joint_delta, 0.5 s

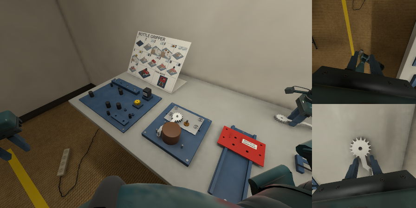R joints 89 91 -108 50 -78 76 98, 268 -750 836, -1 0 -100, 65 -76 0, 34. L joints 117 67 -117 115 -81 84 -114, 399 309 937, 0 0 -100, 36 -93 0, 32. Torso joints 344. Base. Head -18 42. Camera 109 -26 1279, 71 -23 -67, -31 -95 0

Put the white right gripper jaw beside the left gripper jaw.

R499500499500502498500467 B500500500 E500500
